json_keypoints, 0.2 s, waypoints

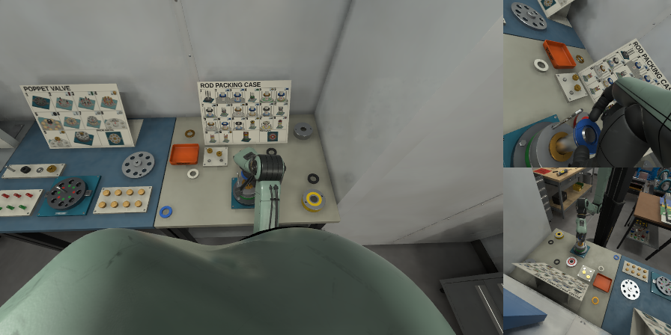R 424 287 165, 13 -3 -99, 40 92 2, 28, tips 23 24 130, 23 88 131, 8 54 76, -14 51 68. Base. Head 34 58. Camera 86 40 880, 44 30 -85, 56 -83 0
{"arm": {"points": [408.7, 291.3, 284.2, 414.9, 265.5, 164.7, 433.8, 309.2, 165.8], "thumb": [23.0, 23.9, 129.7], "index": [22.6, 87.8, 131.0], "middle": [8.4, 53.6, 75.9], "ring": [-13.6, 51.3, 67.6]}, "base": [0.0, 0.0, 0.000], "head": [0.598, 1.010]}

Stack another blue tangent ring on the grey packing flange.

{"arm": {"points": [425.2, 284.4, 274.7, 416.4, 273.6, 154.5, 429.3, 303.1, 155.2], "thumb": [22.1, 39.0, 124.7], "index": [24.9, 72.7, 125.2], "ring": [-13.6, 50.5, 68.3]}, "base": [0.1, 0.0, -0.001], "head": [0.596, 1.010]}
